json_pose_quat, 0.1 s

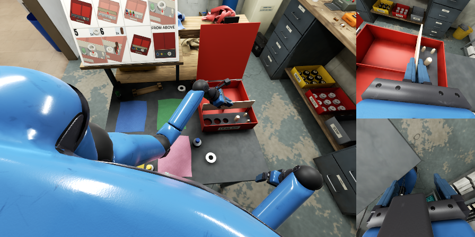R 336 -315 36, 0 0 -100, 0 -100 0, 94. L 631 -17 118, 40 -68 -62, -85 -52 2, 8. Base. Head 26 60. Camera 90 29 765, 45 22 -87, 44 -90 0
{"right": {"position": [0.336, -0.315, 0.036], "rotation": [0.000, 1.000, 0.000, 0.002], "gripper": 0.094}, "left": {"position": [0.631, -0.017, 0.118], "rotation": [0.223, 0.786, -0.436, 0.377], "gripper": 0.008}, "base": [0.000, 0.000, 0.000], "head": [0.451, 1.049]}

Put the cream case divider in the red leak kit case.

{"left": {"position": [0.631, -0.017, 0.115], "gripper": 0.000}, "head": [0.449, 1.050]}
